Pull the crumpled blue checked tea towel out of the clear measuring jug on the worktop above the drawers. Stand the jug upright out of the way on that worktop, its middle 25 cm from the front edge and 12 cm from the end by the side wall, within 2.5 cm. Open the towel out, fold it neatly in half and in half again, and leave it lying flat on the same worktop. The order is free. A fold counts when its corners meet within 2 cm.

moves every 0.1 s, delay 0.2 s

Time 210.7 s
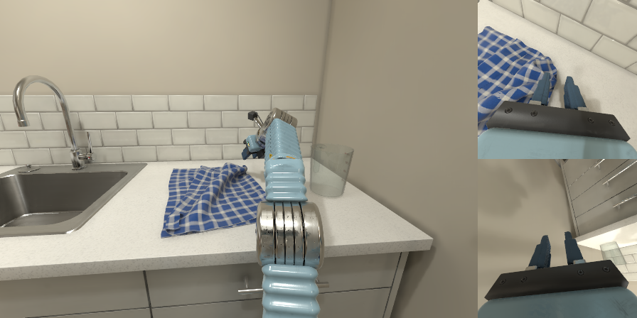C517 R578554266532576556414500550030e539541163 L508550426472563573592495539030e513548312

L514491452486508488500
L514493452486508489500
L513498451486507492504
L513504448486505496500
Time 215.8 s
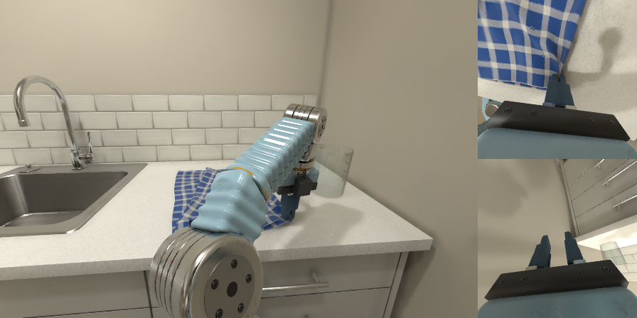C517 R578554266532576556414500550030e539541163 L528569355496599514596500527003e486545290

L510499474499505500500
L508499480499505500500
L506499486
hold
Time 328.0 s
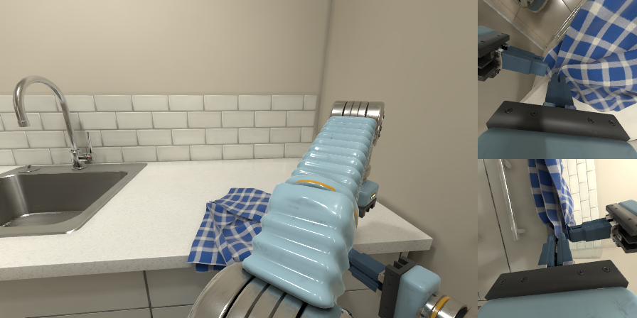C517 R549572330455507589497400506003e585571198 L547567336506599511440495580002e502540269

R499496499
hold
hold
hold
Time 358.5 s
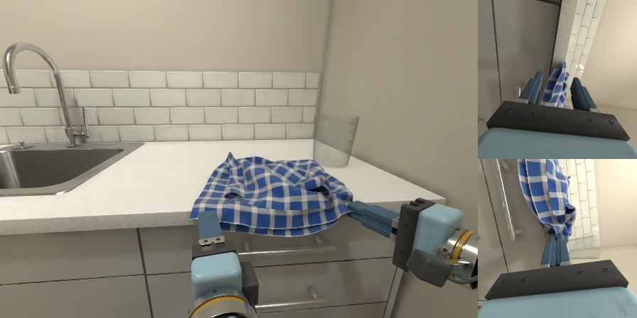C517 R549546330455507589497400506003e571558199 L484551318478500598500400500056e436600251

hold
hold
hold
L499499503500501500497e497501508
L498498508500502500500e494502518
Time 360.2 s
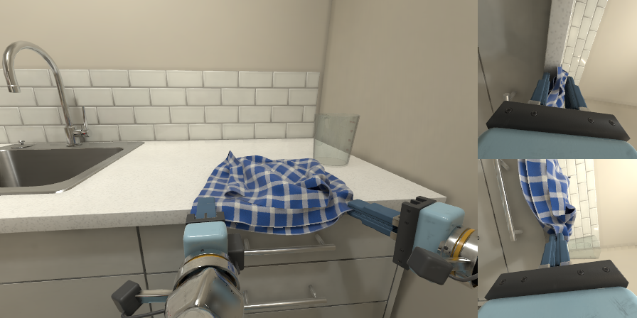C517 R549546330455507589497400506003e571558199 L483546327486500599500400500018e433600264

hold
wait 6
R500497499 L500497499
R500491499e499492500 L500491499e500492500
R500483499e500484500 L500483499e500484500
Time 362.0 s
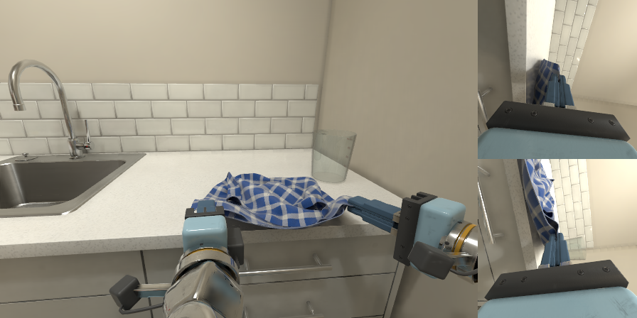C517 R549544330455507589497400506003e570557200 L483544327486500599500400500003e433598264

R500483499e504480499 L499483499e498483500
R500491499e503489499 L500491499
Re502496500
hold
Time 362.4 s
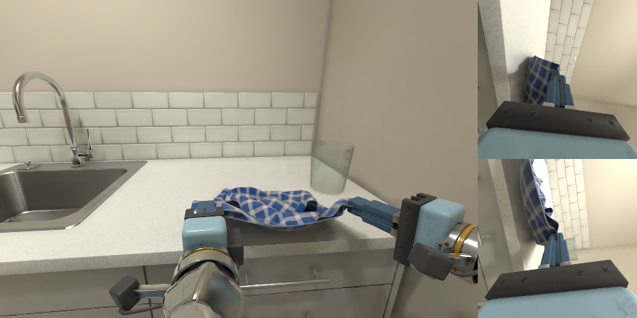C517 R549546330455507589497400506003e571558199 L483546327486500599500400500003e433600264

hold
hold
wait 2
R499495499501501500500 L499495501
R499490499503502501500 L499490503
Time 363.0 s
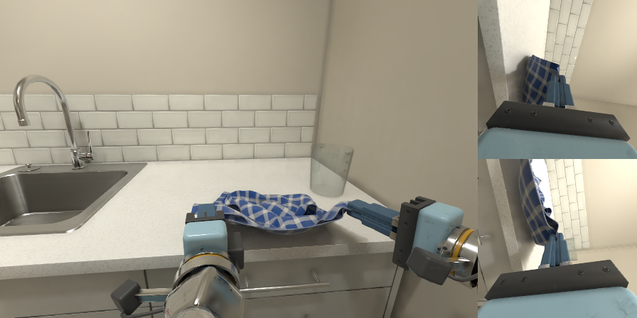C517 R549546330455507589497400506003e571558199 L483546327486500599500400500003e433600264

R499483500505503502500 L499483507502501500500
R499477500507505503500 L499476510
R498471501509506504500 L498470514503500500500
R497466501511507505500 L499465516504500500500
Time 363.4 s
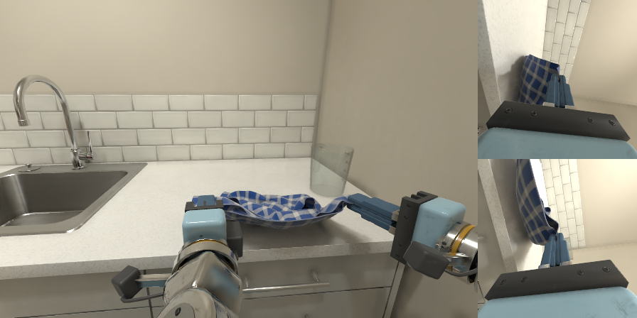C517 R548541330459501591499400501003e571558199 L482541330487499599500400499003e434597266

R498464502512508505500 L499463517505501500500
R498463501513508505500 L499461517505501501500
R498461499513508504500 L499460517505501501500e509481516
R498459496513509503500 L500457516505501501500e510480517
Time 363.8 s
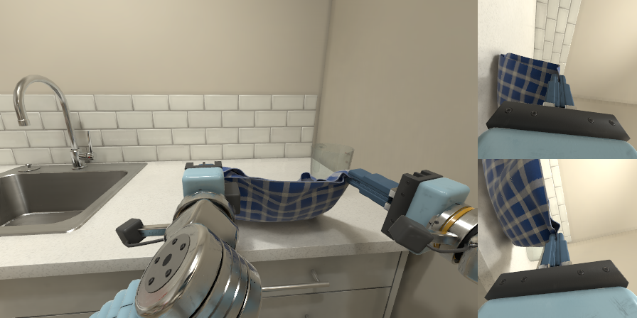C517 R547528331469485594505401485003e572559200 L482527337488494599501400494003e437589270

R497457493513509503500 L502455516506502500500
R497456490513508503500 L503453515507502500500
R497455488513508503500 L504452514508502501500
R497455487513508502500 L504451514508502501500
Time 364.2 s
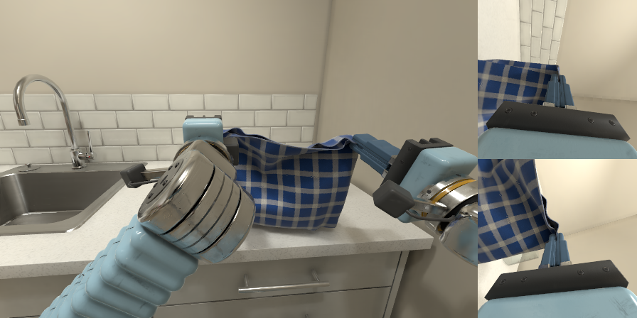C517 R547511329481467593506405468003e573561202 L483509344490488599501401488003e441580276

R496455486513508502500 L504450513508503501500e515480517
R497456486512508502500 L505452512509503500500e516481518
R496457485512507501500 L506454510509503500500e516482516
R495459484511507501500 L506456508508502500500e517482513
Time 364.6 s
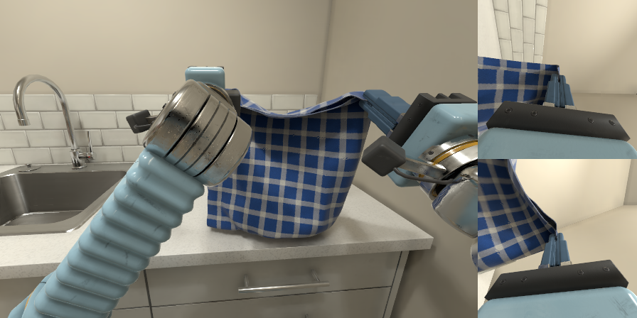C517 R545494324492452587504412452003e571561206 L484491350494478597501402478003e448571282

R495463483511506501500 L507458505508502501500e517483511
R494464482510506500500 L507460504508503500500e517485511
R495466483510506500500 L508462503508503500500e517486510
R494465482509506500500 L508462502508503500500e518486510
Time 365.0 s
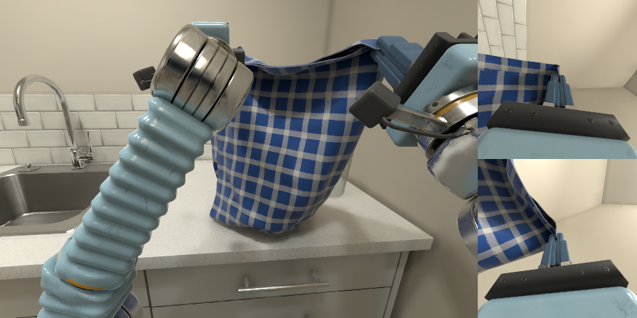C517 R543479318500440580500420440003e566560209 L487475354498469595501405469003e455564287

R495469484508505500500 L507466501508502500500e517487509
R496474486507504500500 L506471501507502500500
R497481490506503500500 L505478500505501500500
R498487492504502499500 L503485499503501500500
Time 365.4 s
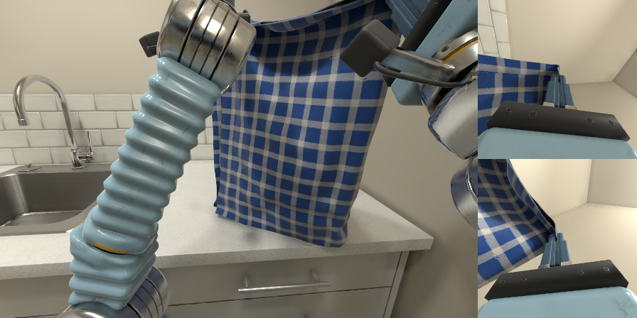C517 R541467312505432573495427432003e561557211 L490462355501460592500408460003e462559290

R498492495 L501491498
R499496497501500500500
L500498499
hold
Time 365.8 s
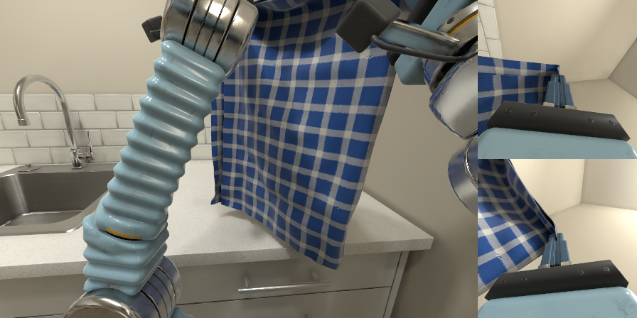C517 R541464310506429570494429430003e559557212 L491458355502458591499409458003e465557291

hold
hold
hold
hold
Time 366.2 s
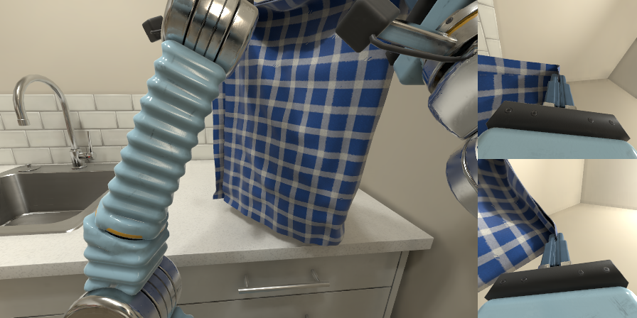C517 R541464311506429570494429429003e559557212 L491458355502458591499409458003e465557291

hold
hold
hold
hold
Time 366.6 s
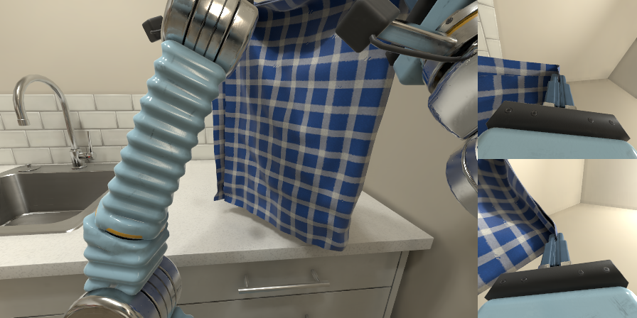C517 R541464311506429570494429429003e559557212 L491458355502458591499409458003e465557291

hold
hold
hold
hold
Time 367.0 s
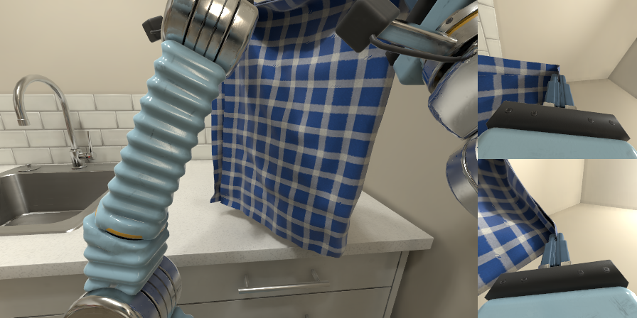C517 R541464311506429570494429429003e559557212 L491458355502458591499409458003e465557291

hold
hold
hold
hold
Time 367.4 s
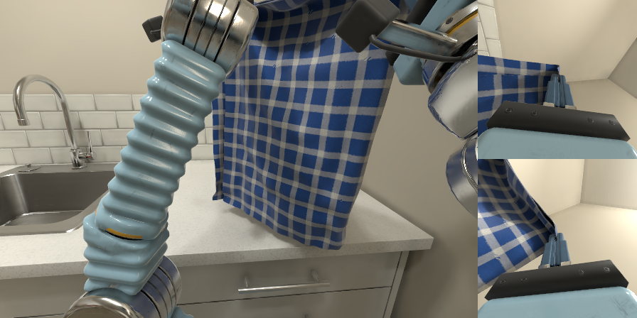C517 R541464311506429570494429429003e559557212 L491458355502458591499409458003e465557291

hold
hold
hold
hold
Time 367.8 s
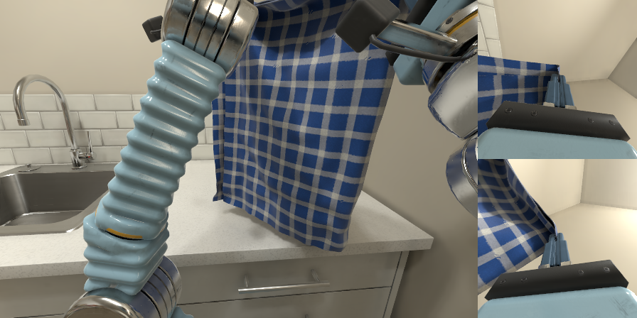C517 R541464311506429570494429429003e559557212 L491458355502458591499409458003e465557291

hold
hold
hold
hold
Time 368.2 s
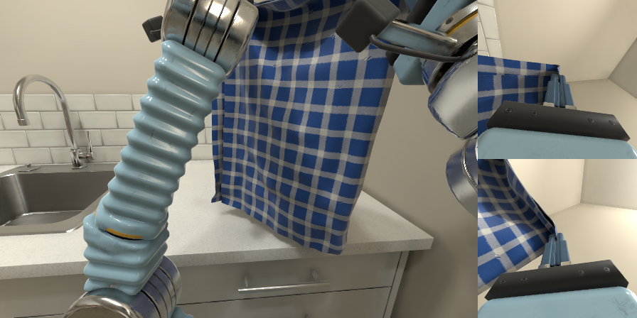C517 R541464311506429570494429429003e559557212 L491458355502458591499409458003e465557291

hold
hold
hold
hold
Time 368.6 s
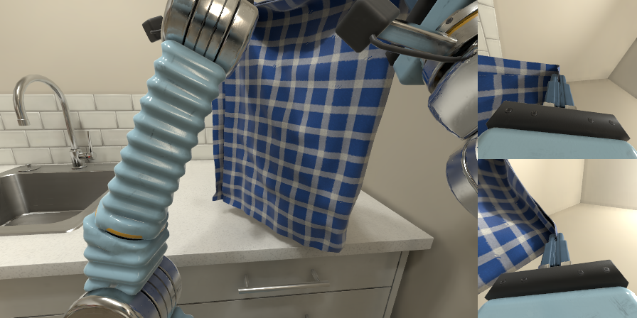C517 R541464311506429570494429429003e559557212 L491458355502458591499409458003e465557291

hold
hold
hold
hold
hold
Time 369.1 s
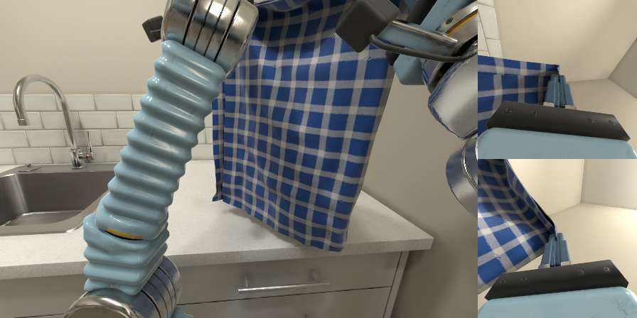C517 R541464311506429570494429429003e559557212 L491458355502458591499409458003e465557291

hold
hold
hold
hold
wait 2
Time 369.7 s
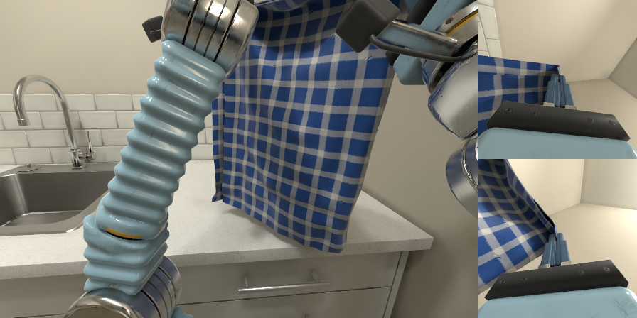C517 R541464311506429570494429429003e559557212 L491458355502458591499409458003e465557291

Le499499493
Le499497480
Le501495470
Le504494467
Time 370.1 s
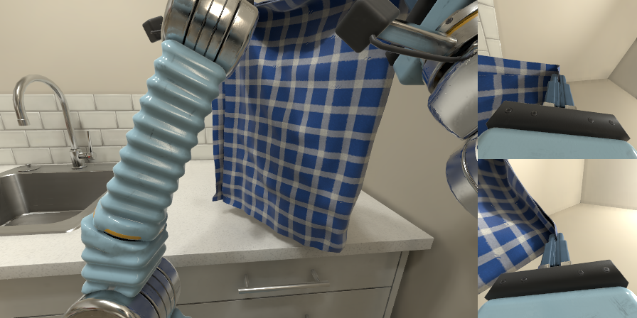C517 R541464311506429570494429429003e559557212 L491458355501458591499409458003e465556287

Le507493467
Le509493469
Le512493471
Le514493473
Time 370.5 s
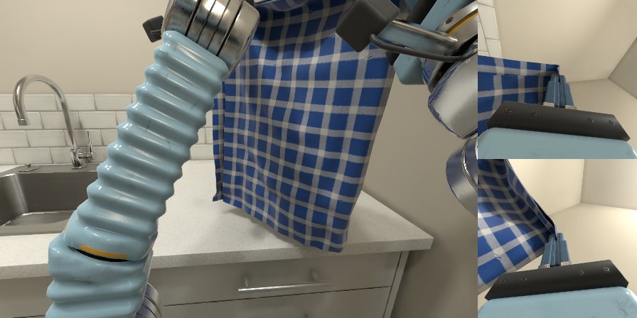C517 R541464311506429570494429429003e559557212 L491458355501458591499409458003e467553274

Le516493475
Le515494480
hold
hold
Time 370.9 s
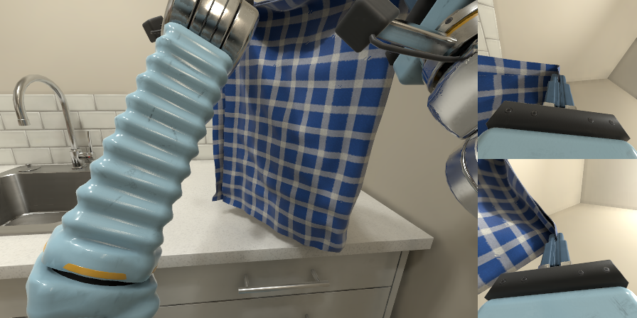C517 R541464311506429570494429429003e559557213 L491458355501458591499409458003e473551264

hold
hold
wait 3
R501501501 L501501501
R502505504499500500500 L502505504499501500500
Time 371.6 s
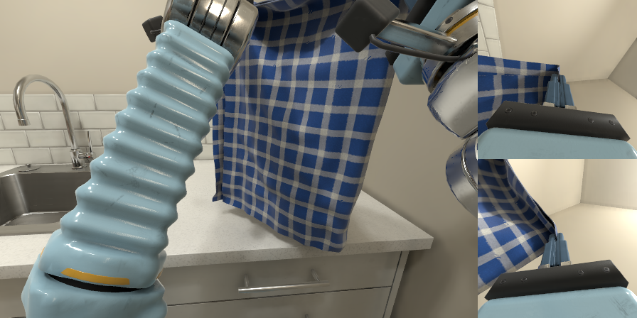C517 R541464311506429570494429429003e559557212 L491458355502458591499409458003e474550264

R504511509498501500500 L504511509497502500500
R506515514498501500500 L505517513495502500500
R509520519497501500500 L506522517494502500500
R510523521497501500500 L508525519493503500500
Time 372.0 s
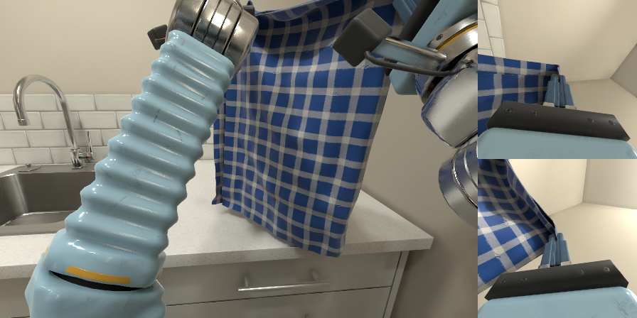C517 R542468314506431572493428431003e560559214 L493462359503462592499408462003e473551264

R509524521496501500500 L509527520493503500500
R509525522496501501500 L508528521493503501500
R510525522496501501500 L508527520493503501500
R510525522496501501500 L508527521492503501500
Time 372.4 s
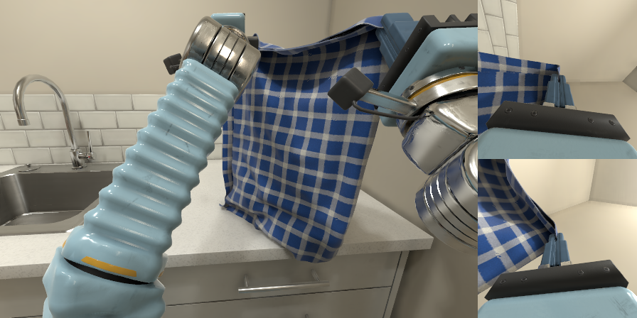C517 R546478323508435575493424435003e563562217 L496474368507470595498405470003e471552265

R509524522496501500500 L509527521492503500500
R509525522496501500500 L509528521492503501500
R509526522495501500500 L509528520492504501500
R510526521495501501500e504513511 L509529521492504501500
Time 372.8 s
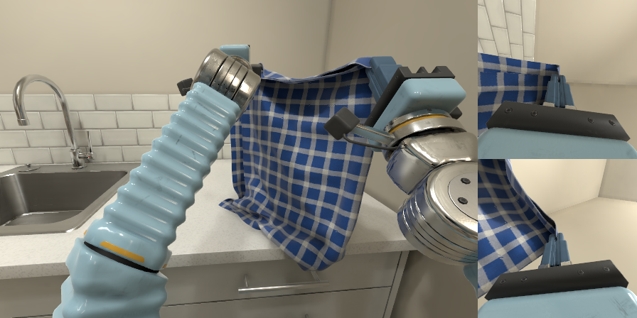C517 R550489333509439579493421440003e564567222 L500485376511481597498402481003e469553268

R510526521495501501500 L509529521492504501500
R510527521495500501500 L509529521492504501500
R509527521495500500500 L509529521492504501500
R509528522494500500500 L510530521492504502500
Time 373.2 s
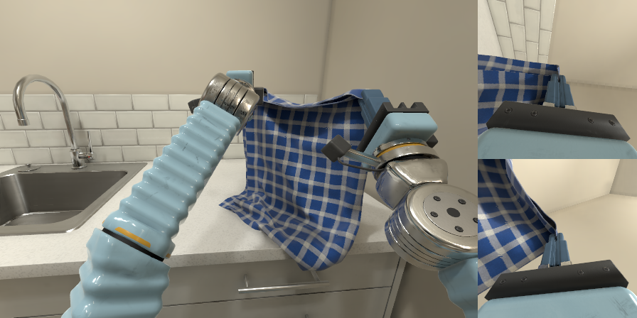C517 R554500342511445583493417445003e566572226 L503498385517492598498400492003e467554272

R510528522494501501500 L510530522492504502500
R510527521495501501500 L509529521493504502500
R508524519495501501500 L508526518493503501500
R507520516496500500500 L507522515494503501500
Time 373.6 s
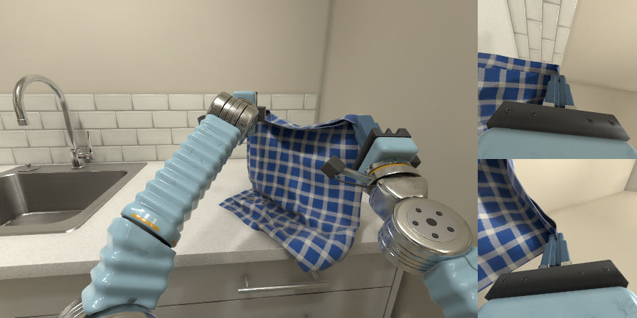C517 R559512351512451587493413452003e566576230 L507510395523503597501400502003e466555278

R505514511497500500500 L505515511496502501500
R504509506498500500500 L502510507497501501500
R501504502 L501504503
hold
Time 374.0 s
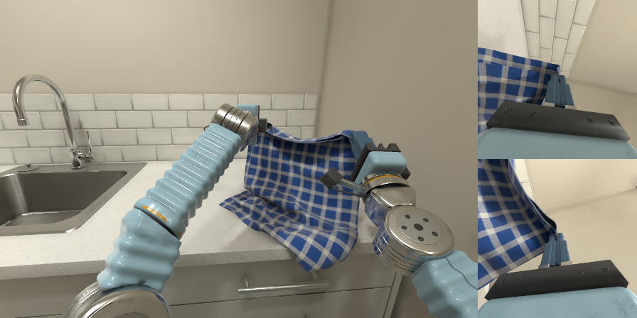C517 R561519357512455589494411456003e565578232 L510518400526509596503400509003e465555282

hold
hold
hold
hold
L499498498
hold
hold
L499498499
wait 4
R500501498499500500500 L499501496499500500500
R501505497498500500500 L499504492498499500500
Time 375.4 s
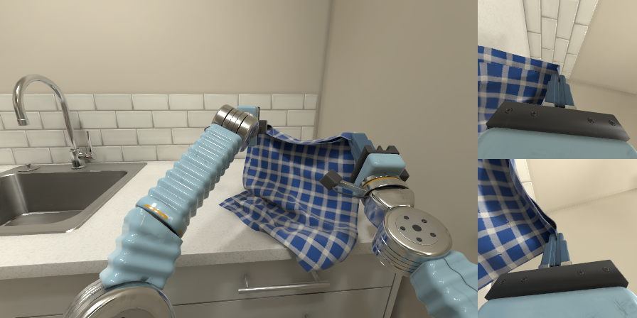C517 R561519357512456589494410456003e565578232 L510518400525510596503400509003e465555283

R502510495496499501500 L498509485497498500500
R503514494494499501500 L498513480497498501500
R504517492493498501500 L498518476496497501500
R505521492492498501500 L498521473494496501500
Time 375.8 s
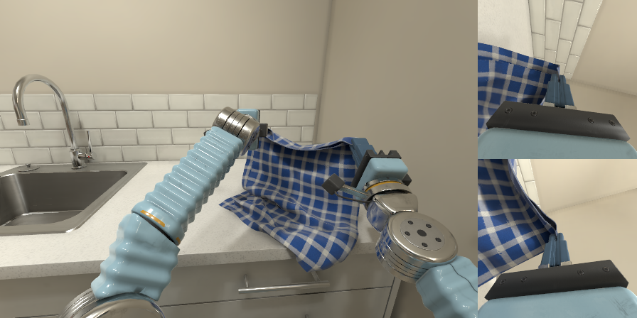C517 R562523356512460591495408460003e568577229 L509522395523513596503401513003e464555277

R506523491491498501500 L498522471494496501500
R506524491491498501500 L498522469494496501500
R505523490491497500500 L498522469493496501500
R506523489490497500500 L498522468493495501500
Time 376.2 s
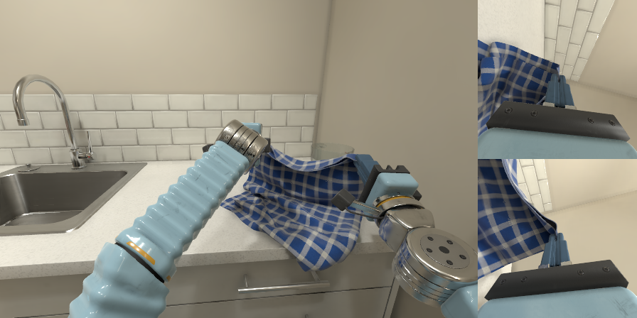C517 R565533353510471595497404471003e573574221 L509532384518520596503402519003e464556265

R506523487490497501500 L498521466493495501500
R505523486490497501500 L498520464492495501500
R506524486490497501500 L498520463492495501500
R506523486490498500500 L498519464492494501500
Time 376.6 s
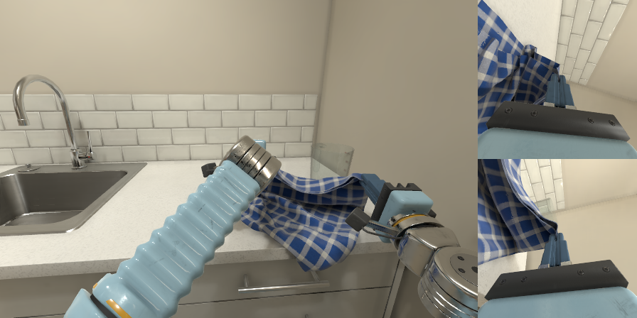C517 R567543348506483598499401483003e575569213 L508541371510529595503404529003e464559254

R506523486490498500500 L498519465493495500500
R505521487490497500500 L499519466493495500500
R504520487490498500500 L499518468493496500500
R504519487490498500500 L499517470493496500500
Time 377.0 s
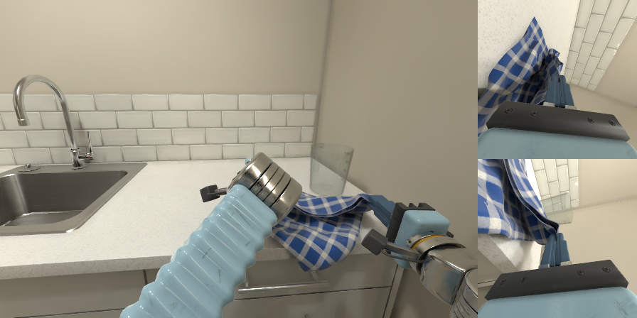C517 R570553343502497600500400497003e574563205 L507549357503538593501407538003e465562243

R503517488491498500500 L498516473494497500500
R504516488491499500500 L499516474494498500500
R503516488491499500500 L500516474494498500500
R503515488492499500500 L499514475494498500500
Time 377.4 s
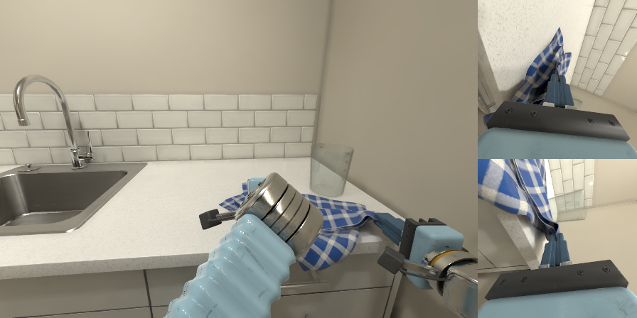C517 R571561339500509600500400509003e566556200 L507557346499545589500411545003e465566236

R503514489493499500500 L499513477495498500500
R502512491493499500500e481490498 L499511481496498499500
R501508493e483492500 L500508486497498499500
R501505495497500499500e489495500 L500505491498499500500
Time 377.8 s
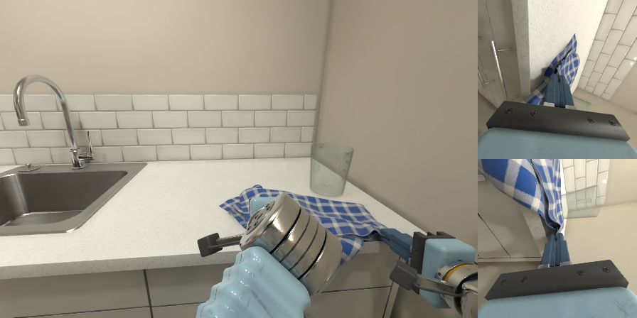C517 R573567335498519598500402519003e559551199 L507563337496551586498414551003e465570231

Re495498500 L500502495
R500500498499500500500 L499500497499500500500
R499499499
hold
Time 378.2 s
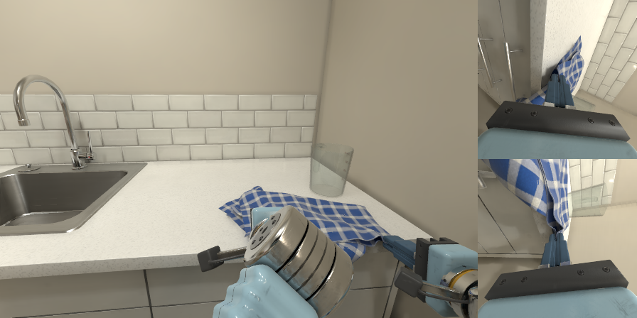C517 R573568333498522598499402522003e556550198 L507564334495553585497415552003e465571230

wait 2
R499499499500500500535
R499500499
R499501498
R500501498
